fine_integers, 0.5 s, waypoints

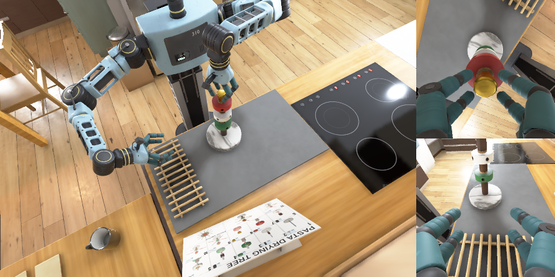R 458 -280 220, -9 86 -50, 100 8 -4, 68, tips 19 -42 131, 19 42 131, -19 42 131, -19 -42 131. L 426 -9 340, -1 0 -100, -88 -47 0, 34, tips 19 25 131, 19 -25 131, -19 -25 131, -19 25 131. Base. Camera 886 -229 939, -46 14 -88, 44 89 -9
45797,-28007,21978,-15148,-16066,-8341,6847,1857,-4223,13109,1857,4244,13130,-1857,4227,13104,-1857,-4216,13126,42592,-875,34028,26954,-16110,-107,3417,1868,2512,13104,1857,-2525,13103,-1857,-2517,13121,-1857,2514,13108,0,0,0

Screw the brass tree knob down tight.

45795,-28034,21970,-15157,-16072,-8337,6812,1857,-4228,13142,1857,4220,13127,-1857,4191,13151,-1857,-4200,13128,42619,-866,34053,31270,2802,-31,3402,1871,2544,13110,1857,-2513,13109,-1857,-2566,13121,-1857,2532,13109,-7,12,1
